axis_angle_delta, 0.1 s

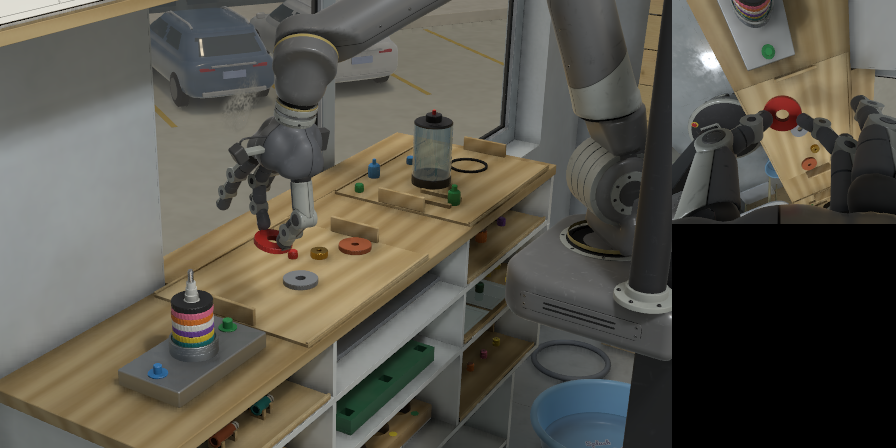R 436 367 165, 20 0 -98, 93 -31 19, 32, tips 0 -28 176, 30 95 176, 0 28 178, -30 95 176. Base. Camera -487 1555 812, 52 -76 -39, -82 -57 1

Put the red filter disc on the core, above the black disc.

position: -1.4 4.7 1.0; rotation: -0.10 -0.32 0.94 4.2; gripper: 1.8; thumb: 0.0 0.9 -0.3; index: 0.0 0.0 0.0; middle: 0.0 -1.6 -0.5; ring: 0.0 0.0 0.0
